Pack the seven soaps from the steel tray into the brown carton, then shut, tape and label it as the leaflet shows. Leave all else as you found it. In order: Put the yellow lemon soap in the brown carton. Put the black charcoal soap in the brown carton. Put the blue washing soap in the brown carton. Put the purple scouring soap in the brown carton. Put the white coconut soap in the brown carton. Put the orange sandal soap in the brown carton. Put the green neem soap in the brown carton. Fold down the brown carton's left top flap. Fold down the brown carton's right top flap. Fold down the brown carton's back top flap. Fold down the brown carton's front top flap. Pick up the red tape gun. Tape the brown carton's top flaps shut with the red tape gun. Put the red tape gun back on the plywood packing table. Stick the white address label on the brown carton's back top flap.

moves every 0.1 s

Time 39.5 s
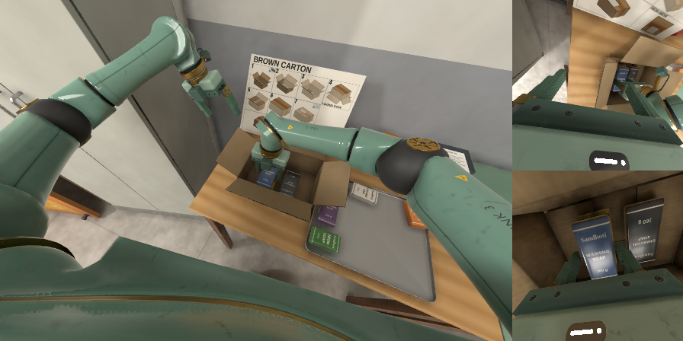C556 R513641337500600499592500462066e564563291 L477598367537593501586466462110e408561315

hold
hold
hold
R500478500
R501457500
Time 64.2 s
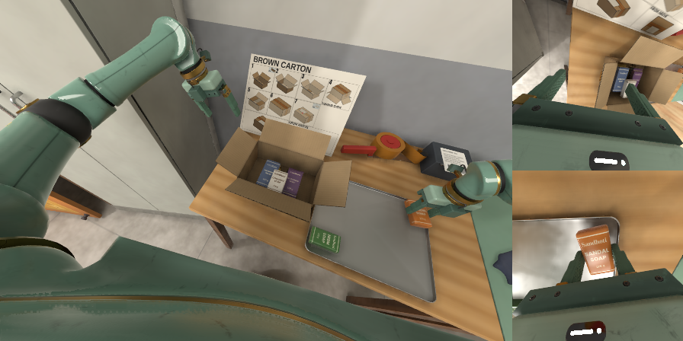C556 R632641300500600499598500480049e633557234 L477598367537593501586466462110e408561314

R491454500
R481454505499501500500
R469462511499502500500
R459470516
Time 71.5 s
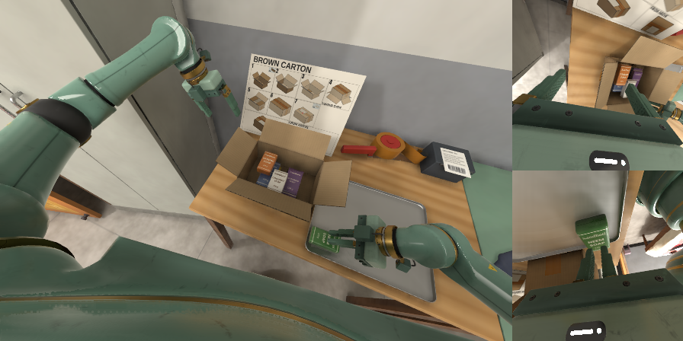C556 R553639281440576525463500407014e624583207 L477598367537593501586466462110e408561315

R494512502
R497506502501500500500
R500503500
R509503497
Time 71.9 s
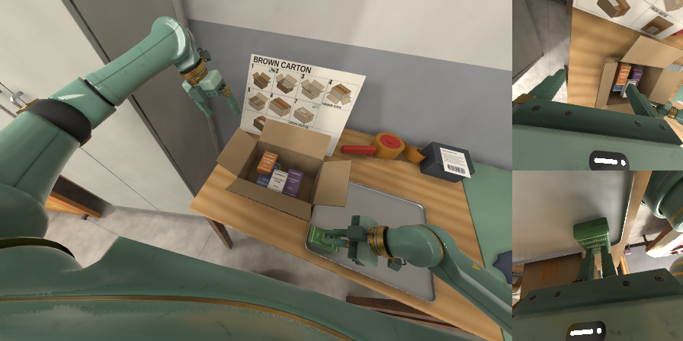C556 R551641282439575526463501407014e622585208 L477598367537593501586466462110e408561315

R519503495
R526504494
R526504494
R526503494
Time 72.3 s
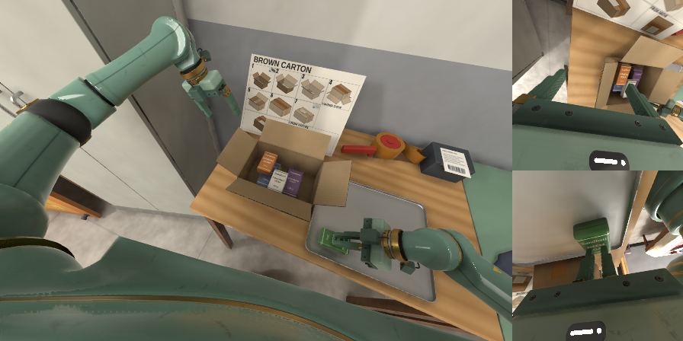C556 R560641280439575526463501407014e626579204 L477598367537593501586466462110e408561315

R526503494
R526502493
R526500492
R525488490
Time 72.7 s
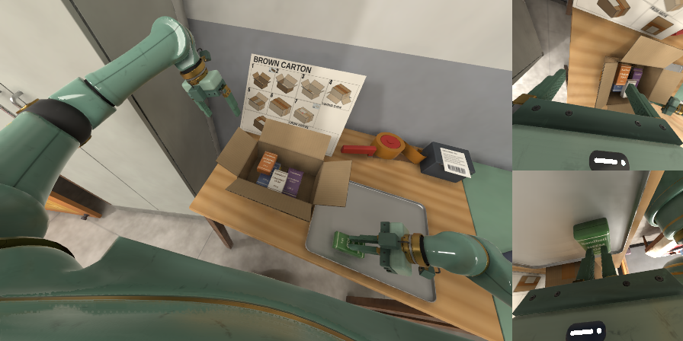C556 R569641277439575526462501407014e629571201 L477598367537593501586466462110e408561315

R521477490
R512481493
hold
hold
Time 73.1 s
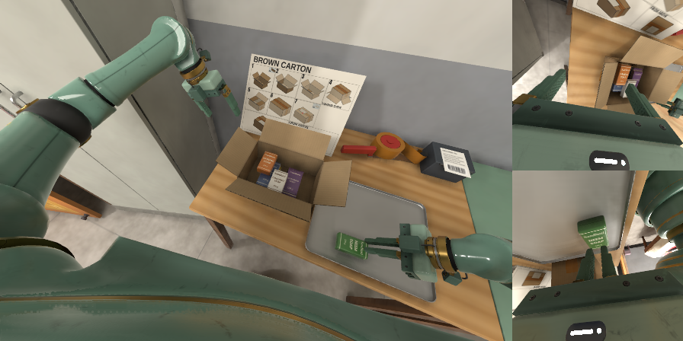C556 R576635274440576525462501407014e633560200 L477598367537593501586466462110e408561315

R500499500
R499497500499500499540
R497489500498500496540
R495482501496500491540
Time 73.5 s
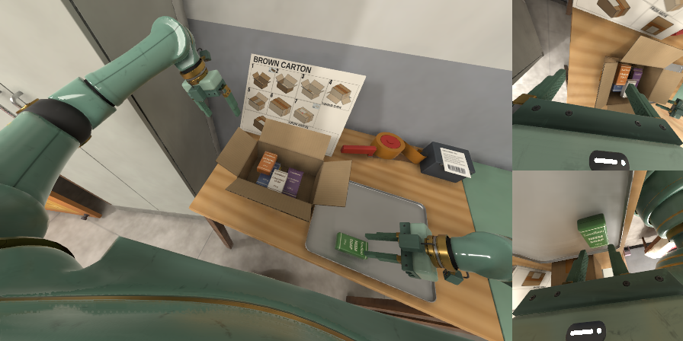C556 R576634274441577525462501407038e633559201 L477598367537593501586466462110e408561315

R496486501493500483519
R499494500490500477500
R500499501490500475500
R500500502490500474500
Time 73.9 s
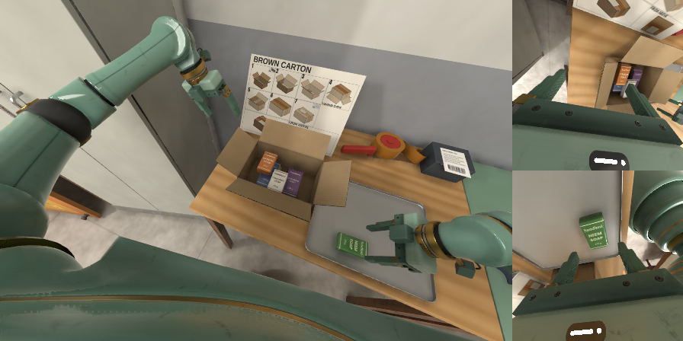C556 R575629274466593514463500407072e632566208 L477598367537593501586466462110e408561315

R499499502490501474500
R498498502490501476500
R498498501493500484500
Re497500520
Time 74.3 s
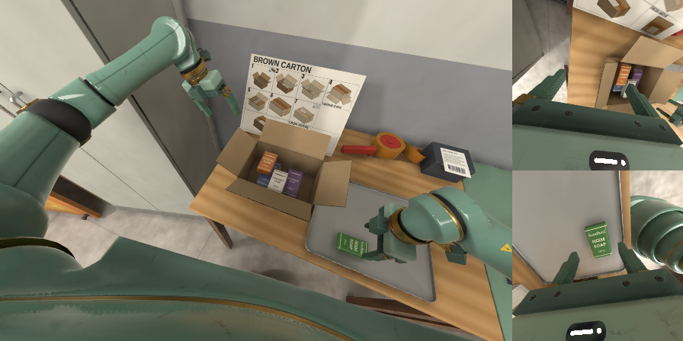C556 R575629275497600502462500408072e628576225 L477598367537593501586466462110e408561314

hold
R500500499
hold
hold
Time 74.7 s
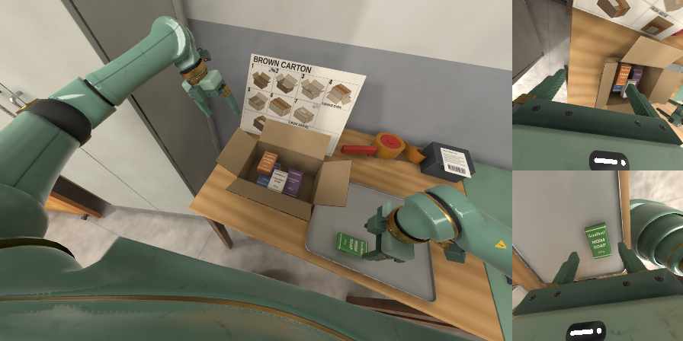C556 R575629275498600501462500407072e628575226 L477598367537593501586466462110e408561315

R496516501499500499500e497503505
R493533503e494507509
R493537502e494508507
R495532500
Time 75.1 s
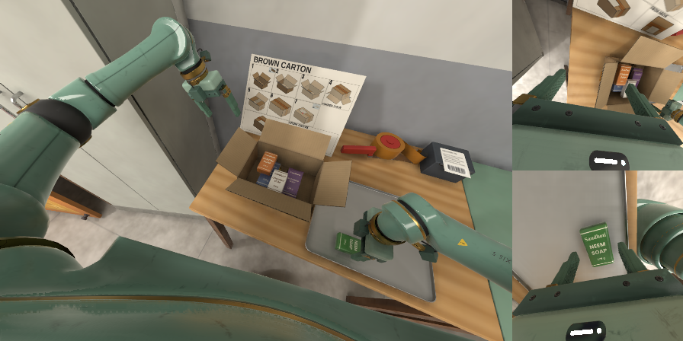C556 R572641276499600500462499407072e626578229 L477598367537593501586466462110e408561314

R498522499
R500514498501500500464
R500506499
hold
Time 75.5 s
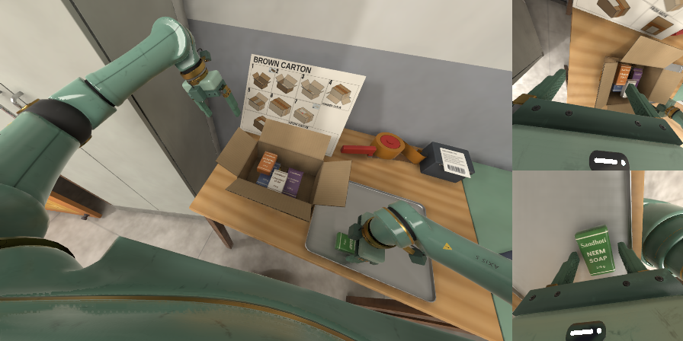C556 R572647276499600500462500407072e625581228 L477598367537593501586466462110e408561315

hold
R500500500
hold
R500497500
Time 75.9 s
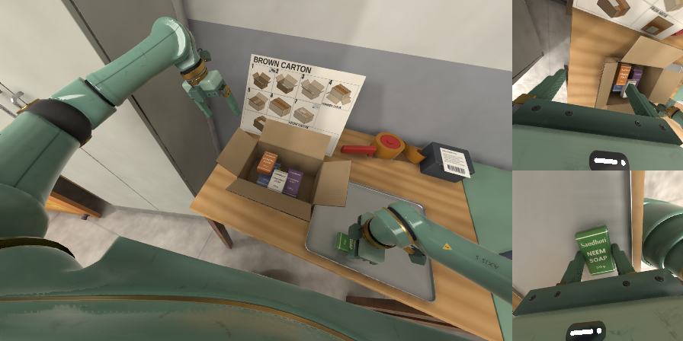C556 R572647276499600500462500407050e625581228 L477598367537593501586466462110e408561315

R502480500
R506460500500499500500
R510447501500497500500
R513444504499494500500
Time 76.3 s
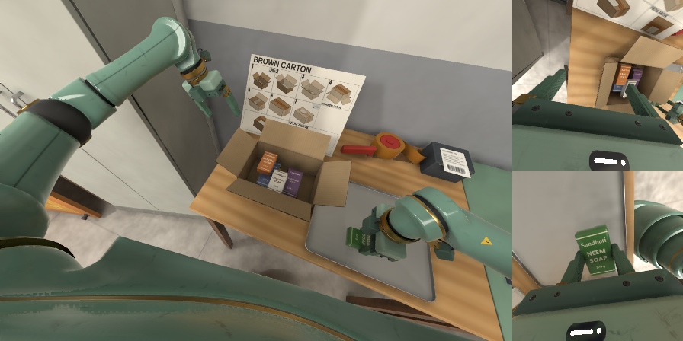C556 R575630276499600501465500406050e628574229 L477598367537593501586466462110e408561315

R514447515499488500500
R513453526499481500500
R511458534500477500500
R506463536500475500500
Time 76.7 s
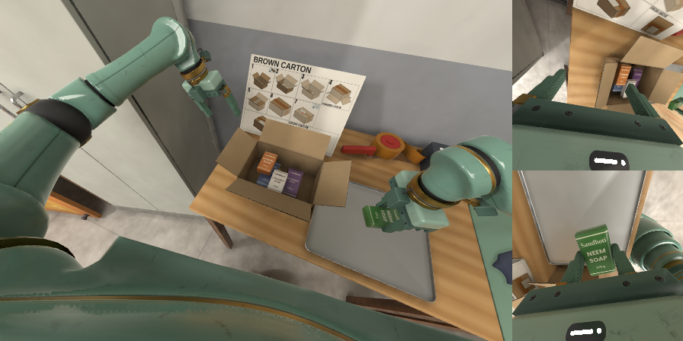C556 R580611288499600499492499400050e631564236 L477598367537593501586466462110e408561315

R491474537500472500500
R475486538500469500500
R463495540501468500500
R457499541501468500500
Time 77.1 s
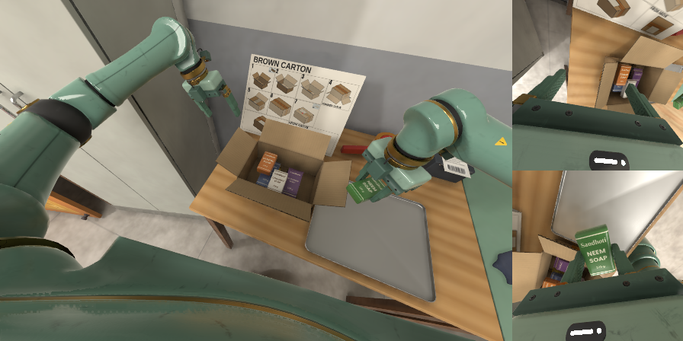C556 R570606304499600498536499407050e624560255 L477598367537593501586466462110e408561314

R456500540501468500500
R459501538501468500500
R461503536501468501500
R461504535501468501500
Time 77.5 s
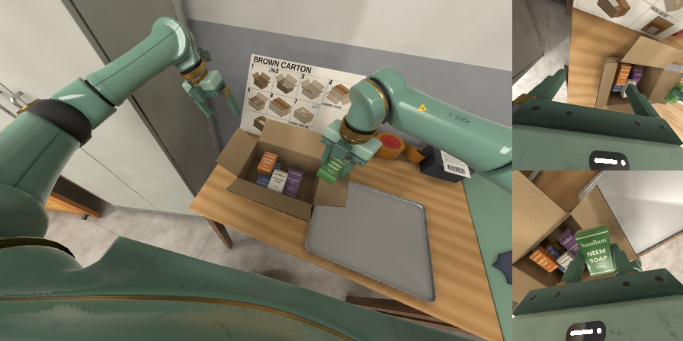C556 R553607321500600498575498433050e609557274 L477598367537593501586466462110e408561315

R460503535501468501500
R461502534501471501500
R475501521501482501500
R490500508
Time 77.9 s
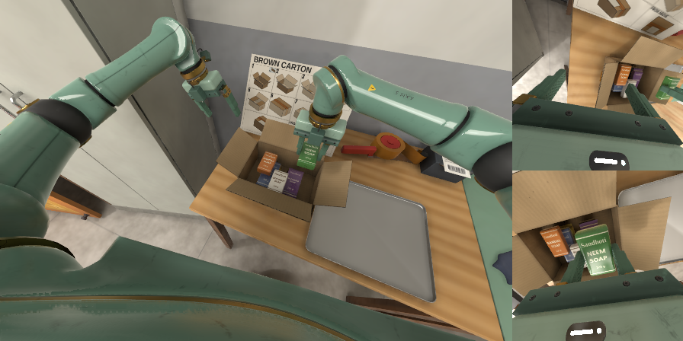C556 R541607332500600498592499462050e595554285 L477598367537593501586466462110e409561314

hold
R500500499501500500500
R500500499
hold
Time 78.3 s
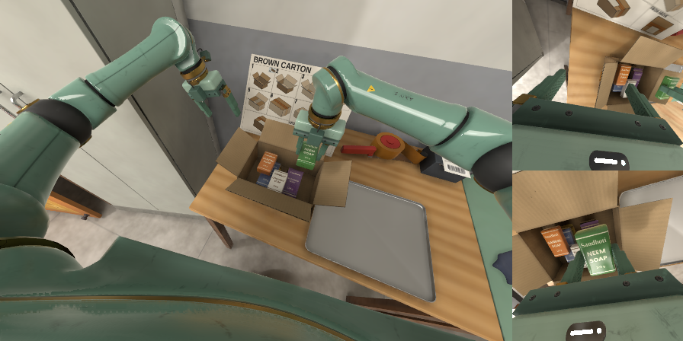C556 R540608332500600499593499462050e594554285 L477598367537593501586466462110e408561314

R500503499
R499521499
R498542499
R498553500
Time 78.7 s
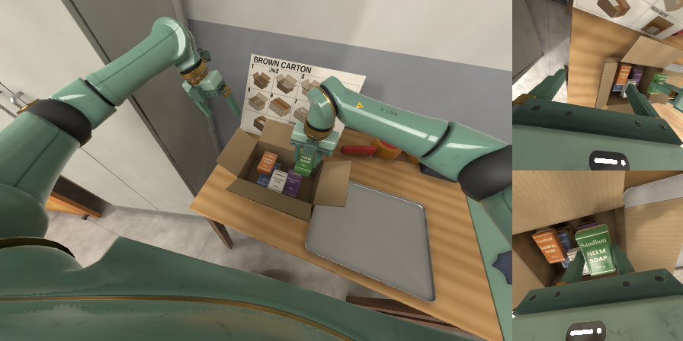C556 R540620332500600498593499462050e593559284 L477598367537593501586466462110e408561315

R499550500
R501538500
R502525500500500500515
R502512500500500500512
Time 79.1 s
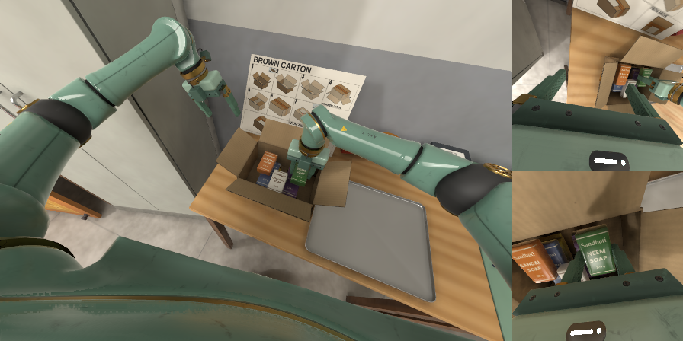C556 R540634332500600498593499462050e590569282 L477598367537593501586466462110e408561315

hold
hold
hold
hold
R500478501 L500499499500500500460
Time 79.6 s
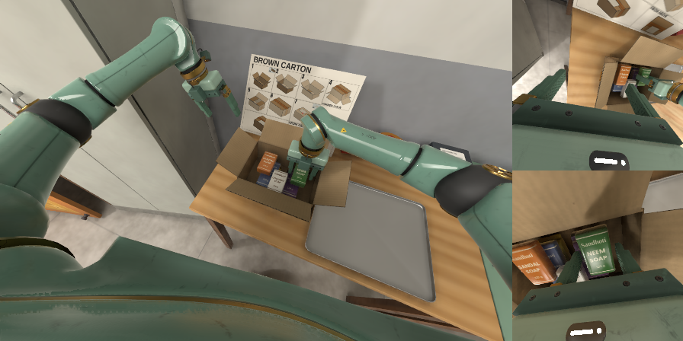C556 R540634332500600498593499462062e590569282 L477598367537593501586466462110e408561315

R500456501 L500499499500500500460
R501444500 L500499499500500500460
R502447497500501501460 L500500500500500500460
R506459493498509504460e514485497 L500500500500500500460
